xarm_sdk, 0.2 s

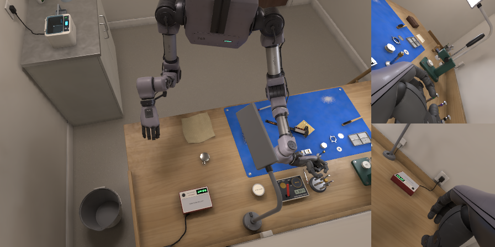R 484 -225 171, 26 0 -97, 91 34 24, 30, tips 15 24 124, 22 69 125, 5 69 125, -13 70 122, -33 71 109. L 553 577 90, 72 69 -11, 69 -69 20, 4, tips 15 -33 109, 22 -60 110, 5 -43 74, -11 -40 66, -27 -37 59. Base. Camera 965 -44 1178, -48 -4 -88, -13 99 2
right.set_servo_cartesian([484.3, -225.0, 171.4, 165.9, 5.0, 109.5])
right.set_gripper_position(267)
right.move_thumb(15.2, 24.1, 124.4)
right.move_index(22.5, 69.3, 125.4)
right.move_middle(5.0, 69.2, 125.3)
right.move_ring(-12.8, 69.8, 121.8)
right.move_little(-33.0, 70.5, 109.3)
left.set_servo_cartesian([553.2, 576.6, 89.8, 117.5, -76.8, 106.9])
left.set_gripper_position(31)
left.move_thumb(15.2, -32.9, 108.7)
left.move_index(22.0, -59.7, 109.9)
left.move_middle(5.0, -43.2, 74.1)
left.move_ring(-11.3, -39.8, 65.6)
left.move_little(-27.0, -37.3, 59.2)
base.move(0.0, 0.0, 0.0)

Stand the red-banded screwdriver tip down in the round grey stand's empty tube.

right.set_gripper_position(268)
right.move_thumb(15.3, 23.6, 124.4)
right.move_index(22.5, 68.7, 125.7)
right.move_middle(5.0, 69.1, 125.3)
right.move_ring(-13.3, 70.0, 121.8)
right.move_little(-33.1, 70.8, 109.3)
left.set_servo_cartesian([545.1, 567.5, 102.3, 108.5, -76.8, 113.7])
left.set_gripper_position(44)
left.move_thumb(15.9, -32.4, 108.7)
left.move_index(22.0, -60.7, 109.9)
left.move_middle(5.0, -43.4, 73.7)
left.move_ring(-11.5, -39.7, 65.7)
left.move_little(-27.2, -37.2, 59.3)
base.move(0.1, -0.2, 0.0)
